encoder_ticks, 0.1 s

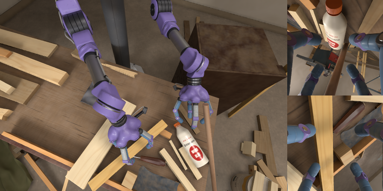R joints 48 -3 47 25 -78 51, 865 -194 861, 48 10 -87, 79 -48 38, 103, tips 0 -61 179, 62 0 179, 0 61 178, -62 0 179. L joints 36 -9 60 21 -59 -16, 866 105 865, 70 -23 -68, -55 44 -71, 79, tips 0 49 179, 48 0 179, 0 -49 179, -48 0 179. Camera 922 -193 1500, -38 19 -90, 40 92 3
2595,2012,2580,2334,1160,2628,103,0,-61,179,62,0,179,0,61,178,-62,0,179,2456,1947,2728,2291,1378,1863,79,0,49,179,48,0,179,0,-49,179,-48,0,179

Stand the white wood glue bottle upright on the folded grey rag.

2611,2009,2516,2312,1192,2625,104,0,-62,178,62,0,179,0,61,178,-62,0,179,2456,1947,2729,2291,1377,1864,79,0,49,179,49,0,179,0,-49,179,-49,0,179
